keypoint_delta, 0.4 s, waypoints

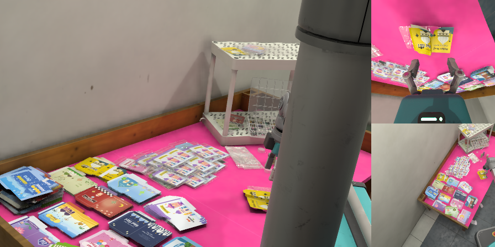R 294 637 1205, -17 99 -1, 2 0 -100, 56. Camera 1154, 4 39 92, 99 -10 0

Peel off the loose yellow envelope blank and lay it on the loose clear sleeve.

done
